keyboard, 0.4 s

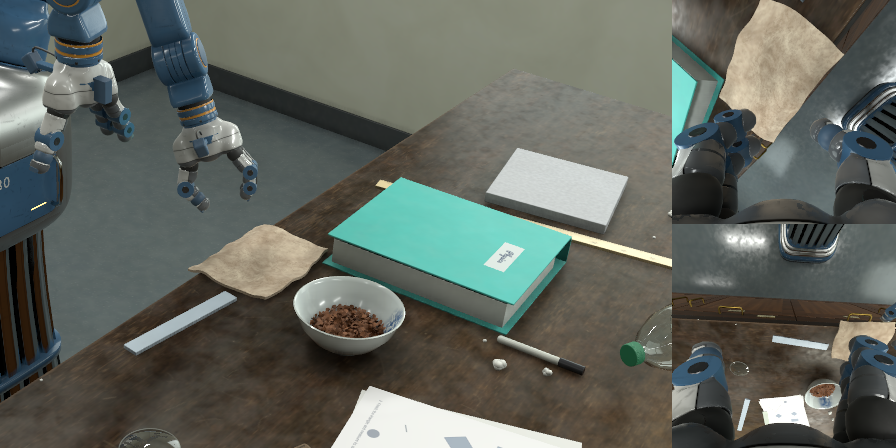R -273 664 1338, 0 100 0, 53 0 85, 115, tips 0 -72 116, 15 70 117, -15 70 117. L -96 844 1567, 37 90 -23, -93 34 -14, 49, tips 0 37 116, 15 -35 118, -16 -35 118. Camera 1833, 5 49 87, 100 -10 0

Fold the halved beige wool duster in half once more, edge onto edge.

L> a4 f9 k2 q1 l3
